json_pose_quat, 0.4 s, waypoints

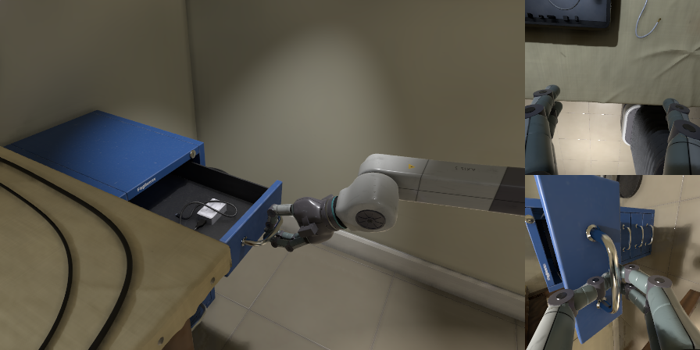R 605 -451 549, 79 0 -62, -62 0 -79, 0, tips 0 -4 141, 12 4 145, -12 4 145. L 567 362 822, 0 0 -100, 0 -100 0, 126, tips 0 75 145, 12 -74 147, -12 -74 147. Camera 366 40 1043, 39 -74 -55, -87 -49 3
{"right": {"position": [0.605, -0.451, 0.549], "rotation": [0.309, -0.636, 0.636, -0.308], "gripper": 0.000, "thumb": [0.000, -0.004, 0.141], "index": [0.012, 0.004, 0.145], "middle": [-0.012, 0.004, 0.145]}, "left": {"position": [0.567, 0.362, 0.822], "rotation": [0.000, -1.000, 0.000, 0.001], "gripper": 0.126, "thumb": [0.000, 0.075, 0.145], "index": [0.012, -0.074, 0.147], "middle": [-0.012, -0.074, 0.147]}}

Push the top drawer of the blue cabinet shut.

{"right": {"position": [0.624, -0.451, 0.552], "rotation": [0.310, -0.636, 0.635, -0.310], "thumb": [0.000, 0.006, 0.136], "index": [0.012, -0.007, 0.139], "middle": [-0.012, -0.009, 0.139]}, "left": {"position": [0.566, 0.362, 0.822]}}
